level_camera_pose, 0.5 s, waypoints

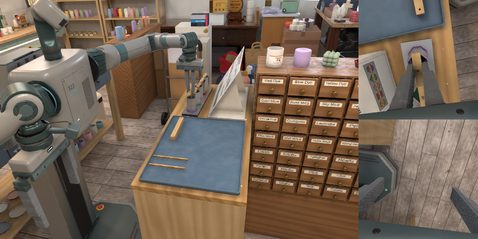R -318 477 466, 0 100 0, -18 0 -98, 128. L 28 577 1295, 0 100 0, -95 0 31, 15. Camera 715, -3 50 86, 100 6 0
R421619367500600500482500402128 L507644574500600500405500531015

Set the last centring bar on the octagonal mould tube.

R421619366500600500483500402128 L507647574499600500405499531000
